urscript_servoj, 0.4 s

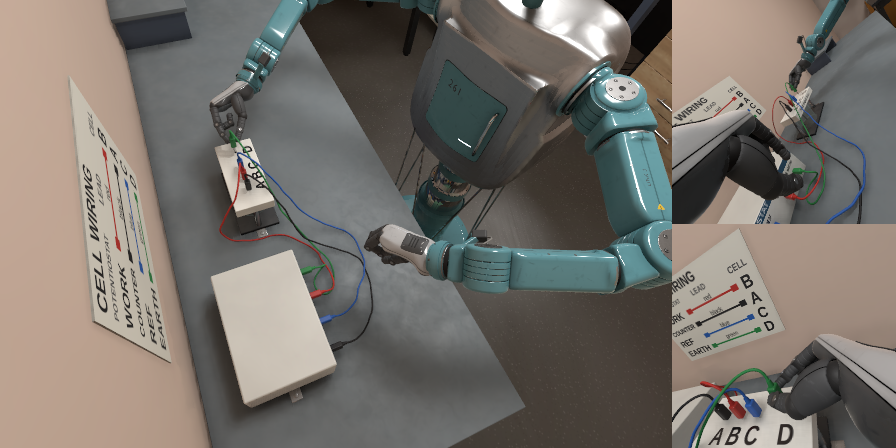R joints 81 59 -92 88 -121 6 -81, 644 -247 1036, 35 84 -42, 92 -39 -2, 1, tips 16 35 124, 17 57 125, 7 45 63. L joints 84 57 -80 93 119 -43 -44, 547 185 1046, 15 -30 -94, -42 84 -34, 13, tips 15 -27 125, 15 -66 125, 7 -44 74. Torso joints 329. Base. Camera 832 374 1711, -33 -38 -87, -81 58 6
servoj([1.4219, 1.0345, -1.6044, 1.5421, -2.1083, 0.1062, -1.4067]) # right
rq_move(252) # right
set_thumb([0.016, 0.035, 0.124]) # right
set_index([0.017, 0.057, 0.125]) # right
set_middle([0.007, 0.045, 0.063]) # right
servoj([1.4743, 0.9964, -1.3955, 1.6297, 2.0774, -0.7421, -0.7654]) # left
rq_move(221) # left
set_thumb([0.015, -0.027, 0.125]) # left
set_index([0.015, -0.066, 0.125]) # left
set_middle([0.007, -0.044, 0.074]) # left
set_torso([0.329])
set_base([0.000, 0.000, 0.0000])

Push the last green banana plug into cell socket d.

servoj([1.4333, 1.0339, -1.6265, 1.5386, -2.0908, 0.0997, -1.4121]) # right
rq_move(255) # right
set_thumb([0.020, 0.050, 0.119]) # right
set_index([0.019, 0.043, 0.119]) # right
set_middle([0.007, 0.045, 0.062]) # right
set_base([0.000, 0.000, -0.0002])
